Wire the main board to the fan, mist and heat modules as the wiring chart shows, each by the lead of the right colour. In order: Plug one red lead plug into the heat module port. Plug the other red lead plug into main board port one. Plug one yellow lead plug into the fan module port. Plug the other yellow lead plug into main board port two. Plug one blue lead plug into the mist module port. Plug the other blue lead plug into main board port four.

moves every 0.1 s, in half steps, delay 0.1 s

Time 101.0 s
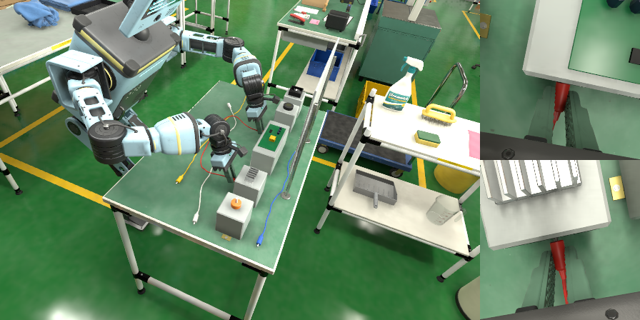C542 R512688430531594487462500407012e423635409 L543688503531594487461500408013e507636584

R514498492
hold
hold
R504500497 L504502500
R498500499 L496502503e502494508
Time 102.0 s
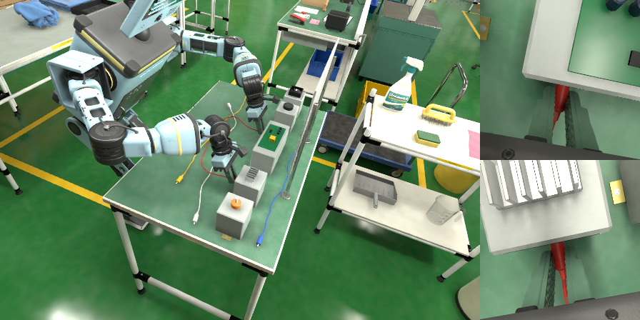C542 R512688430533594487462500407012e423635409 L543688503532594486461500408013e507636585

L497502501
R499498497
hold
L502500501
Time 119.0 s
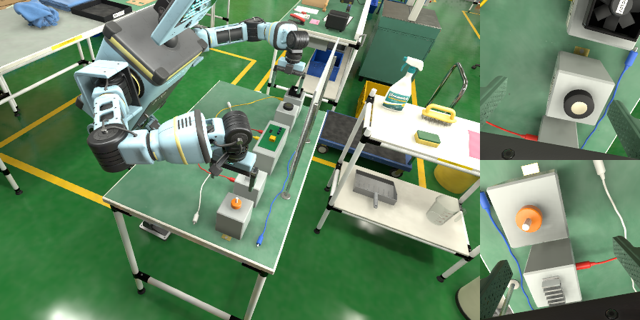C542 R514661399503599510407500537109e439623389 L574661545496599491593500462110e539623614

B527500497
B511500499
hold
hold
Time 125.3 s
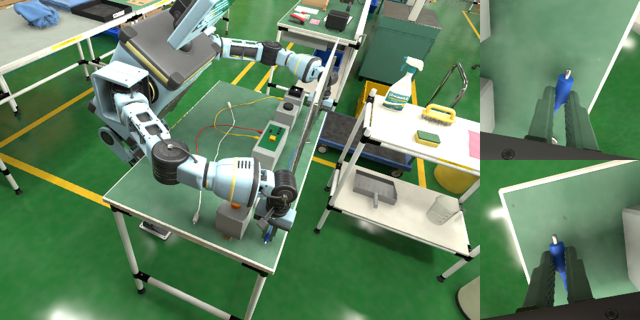C542 R540690378496599490407500537012e466633395 L607690537492598482592500461013e551637595

R486392517 L489392517
R475392521 L475394516
R466392520 L461394517
R460396519 L452398522
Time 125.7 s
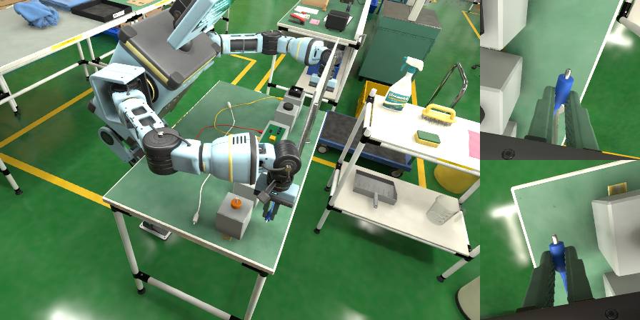C542 R537669382497599490407501537012e463625394 L604669540493598481592500461013e550629599

R451404523e463456489 L444406529e482460550
R444414529e455458487 L435416531500502500500
R425440534500486500500e435464478 L419438531500514500500
R407472538502472501500e416484470 L404464530501528503500
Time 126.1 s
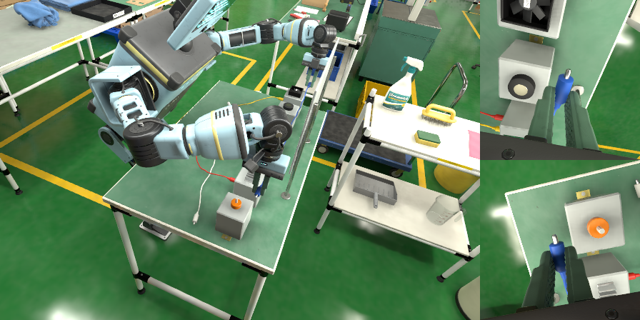C542 R523648389497599489406501534012e450615390 L588649547493598482591499458013e545620612

R397494539501466503500e405504469 L395484530501534503500
R397504539501466503500 L392496528501536503500
R396508541502466501500 L389502528501536503500
R396512541502464501500 L389506528499536502500
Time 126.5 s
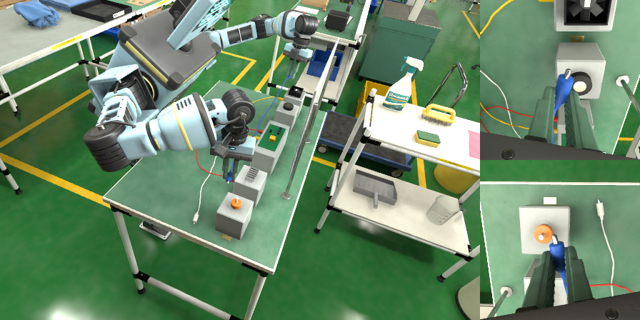C542 R504648396499599489401501512012e435616385 L568647552489598485579499438013e540621622

R403512545501464503500 L393510529499536502500
R418514551501464503500 L404514525501538503500
R454522568504462502500 L426524514501540503500e483506523
R488532585504462502500e511496501 L448534504501540503500
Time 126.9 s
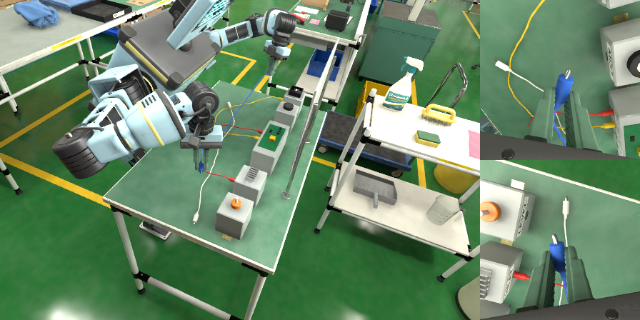C542 R484650406502599488401501485012e418621383 L546649558485598488559499419013e534624632

R517536594501462503500e546484502 L473540492501538503500
R535538594502464501500e570484506 L487542486499536502500
R543538596502464501500e587486511 L492544485499534502500
R542536598503464499500e592484518 L492544485500534500500
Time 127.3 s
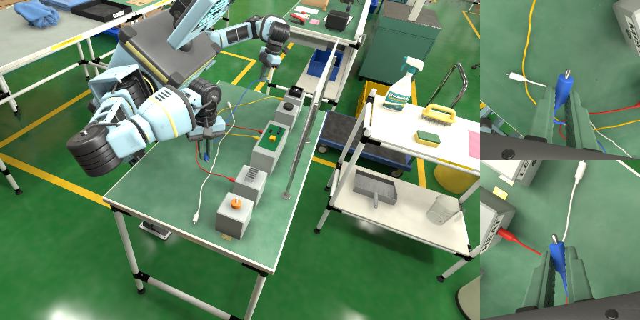C542 R488658426504599490409499459012e426619383 L541657556481598493534500406013e534625632

R542538598501466498500 L492542485500534500500
R542540598501466498500 L492540485500534500500
R544542599502464501500 L492540486500534500500
R545542597502464501500 L493540487498536499500
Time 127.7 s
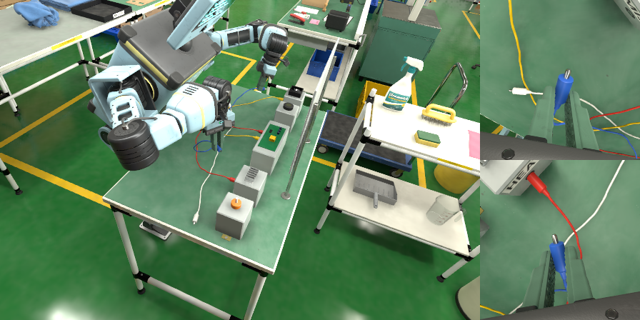C542 R497666447507599491423499437013e447617388 L539666553480598499509501400013e537629629

R545542597501466498500e598502553 L494542485498536499500
R546544596501464498500e594512558 L497544485500536500500
R555552575501464498500e582536554 L515552481500536500500
R564560553503464499500 L536558476500534500500
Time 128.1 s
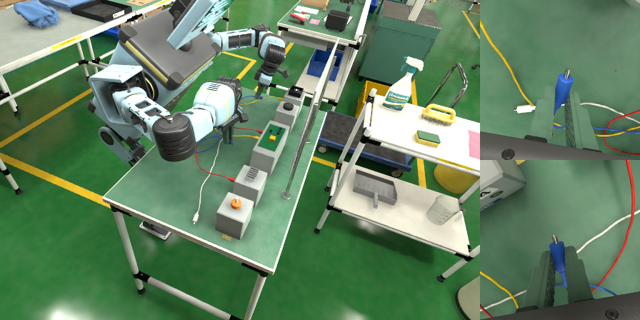C542 R507675468508599493442499418013e469618399 L538676550480598504482500402013e540632624

R563562530503468499500 L542554473500530500500
R555556512500474500500 L542544473500526500500
R547536498 L537530477
R537518491501496498500 L533518481498504499500
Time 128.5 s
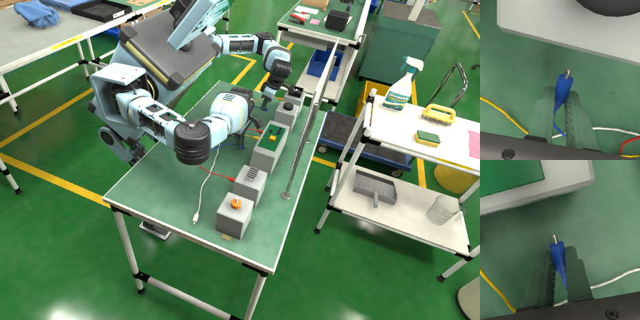C542 R520688473509600496461499408013e479628407 L547687544481598508462500408013e544638617

R523506492 L519506490
hold
L500500500501500498500
L500500500
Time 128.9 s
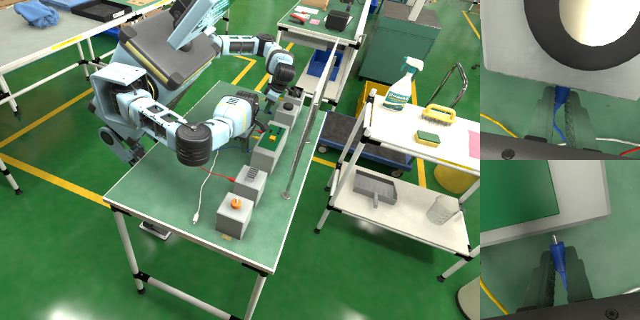C542 R524689472510599496461500408013e480629408 L550688542481598507461500408013e545639614

hold
R500500496 L504500500
R500500491 L508500502e500492500
R503500490 L511500501
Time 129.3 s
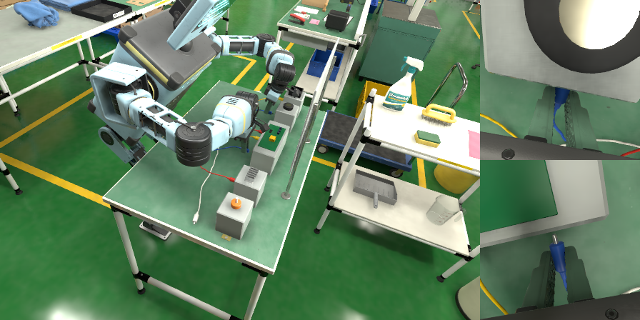C542 R524689471510599496461500408013e480629407 L551688542482598508461500408013e546638614

R504500493 L511500501
R504500493 L512502502
R507500492 L512502502
R507500495 L509500500
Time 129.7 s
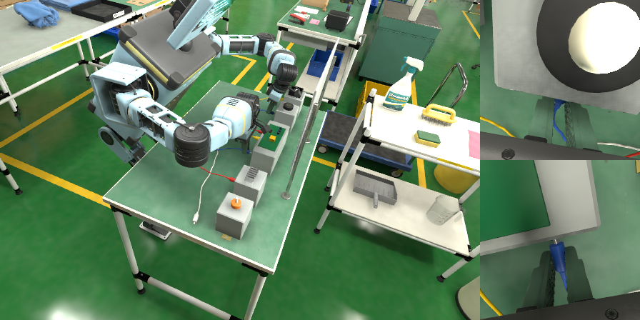C542 R525689470510599496461500408013e479629406 L554689543482598508461500408013e546638613

R508500498 L508500498
R508500498 L511500497
R509500496 L511500497
R509500496 L514500496
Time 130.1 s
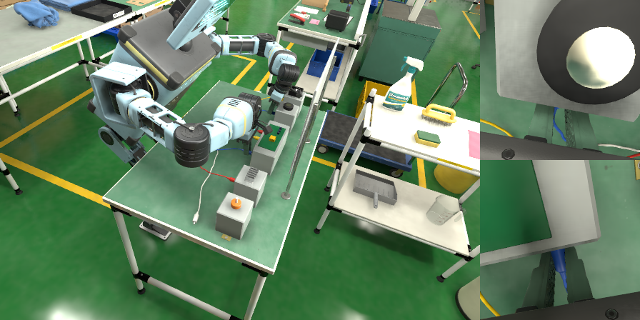C542 R526689469510599496461500408013e479630406 L555688542481598508461500408013e546638613

R511500497497500501500 L516500495501500498500
R514500496 L517502493
R517500493 L518502492
R518500492 L518502492
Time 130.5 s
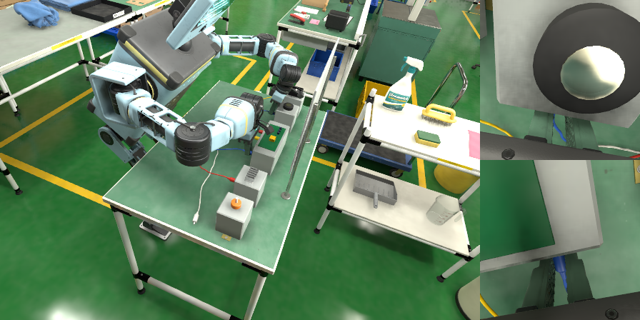C542 R527689469508600495461499408013e480630407 L556688542481598509461501408013e546638611

R518500492 L518502492
R515500492 L521502491
hold
hold
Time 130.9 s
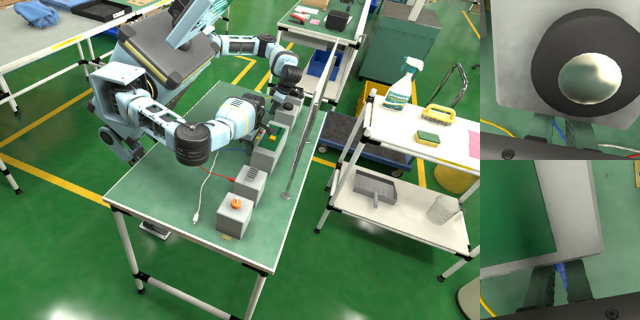C542 R528689468508600495462499408013e480630407 L556688542479597510460501408013e547638610

R505502498501500498500 L505502498500500500500
hold
hold
hold
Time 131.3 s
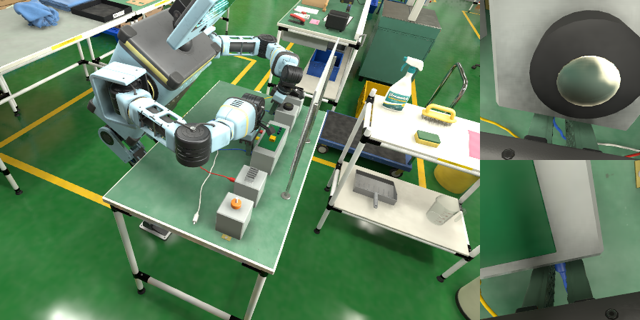C542 R528689468508600496462500408013e480630407 L556688542479597511460501408013e547638610

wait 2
R501500498499500497500 L500504500
R498500499 L495504502
hold
L495502502
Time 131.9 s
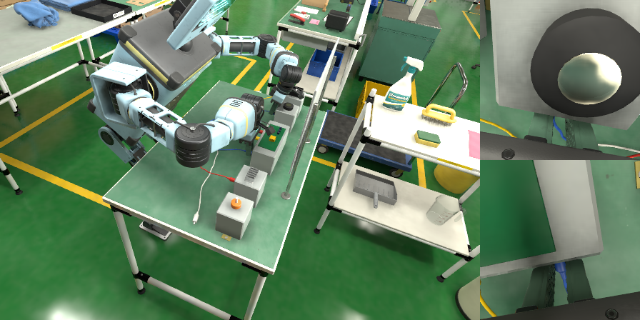C542 R528689468510599496462500408013e480630407 L556688542480597510461501408013e547638611

hold
hold
R497500501500502500520 L496502503501500503520
L497502501
hold
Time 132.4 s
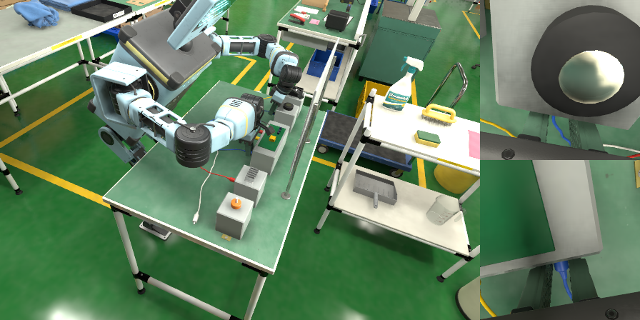C542 R528689468510599496461500408025e479630407 L556689542479597510461501408027e547638611

hold
hold
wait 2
R491476504 L500476500
R477452508500500500508 L495450502500500500508
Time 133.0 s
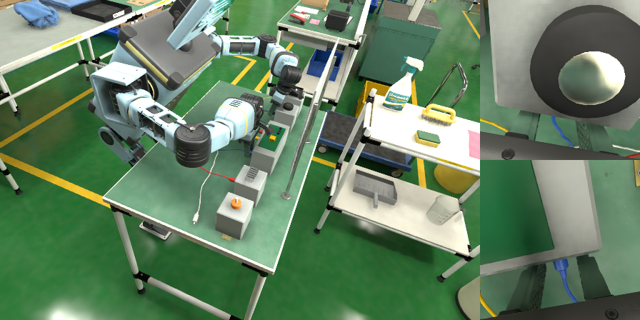C542 R528689468509599496461500408033e479629407 L556688542479597510461501408033e547638610

R458430514 L476428510
R443422517498500499513 L455418519498500499515
R435422524e486450497 L438422526e484450534
R433432527500500500508e488450500 L432434529500500500509e482446533
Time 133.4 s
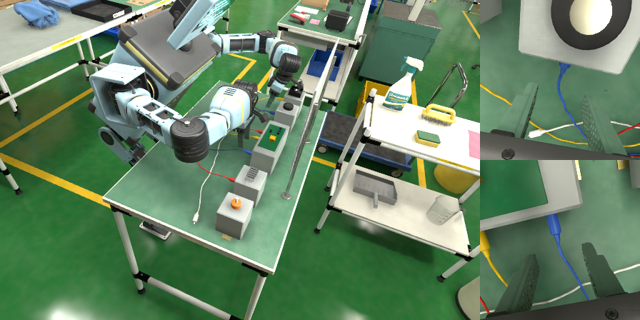C542 R520675471510599495461500408053e477623406 L551675544479597509461500408053e546633613

R441442525 L435446528e484462530
R450450521501500503505e496476503 L438456526502500501504e484476525
R464462517e497476505 L453466520
R474474513 L467476514
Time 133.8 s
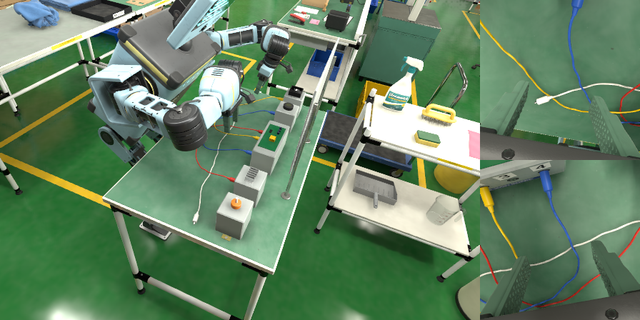C542 R507662476511599495461500408066e475614406 L537662550480598509460501408066e542624620

R487486507 L483486507
hold
hold
hold
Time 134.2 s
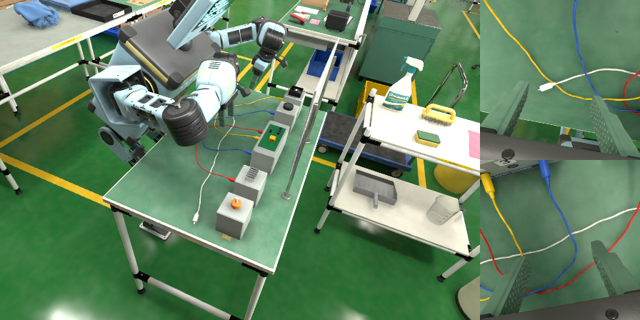C542 R503659478510599495461500408066e475611407 L533659552480597510460501408066e541623621

hold
hold
hold
hold
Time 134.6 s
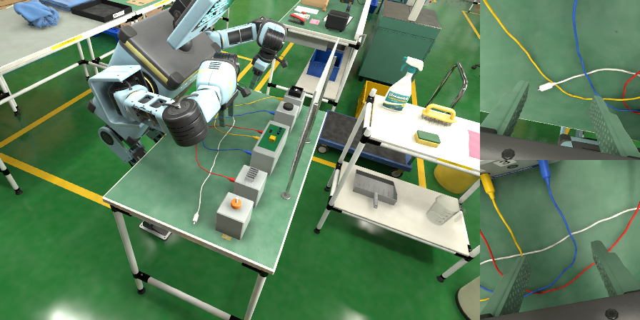C542 R503659478510599496461500408066e475611407 L533659552480597510460501408066e541623621

hold
hold
hold
hold
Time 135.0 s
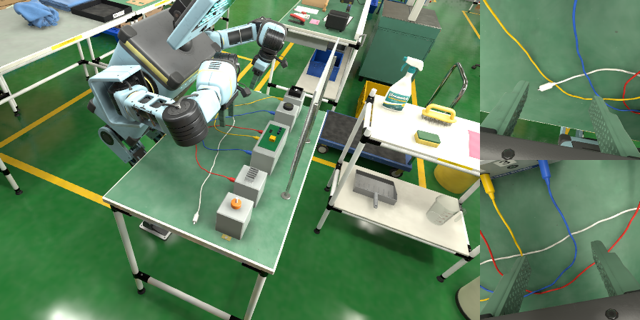C542 R504659478510599496461500408066e475611407 L533659552480597510460501408066e541623621

done
